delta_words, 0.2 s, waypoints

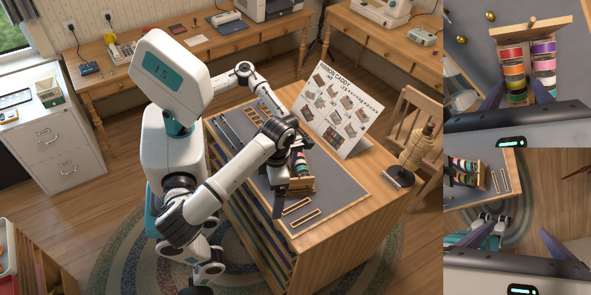R 98 796 515, 0 100 0, 11 0 -99, 128. L 211 1142 890, 1 100 0, 100 -1 7, 67. Base. Camera 1212, -4 75 66, 100 6 0

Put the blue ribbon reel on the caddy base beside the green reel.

R right 0 L right 0 tipaway 0 B500500500
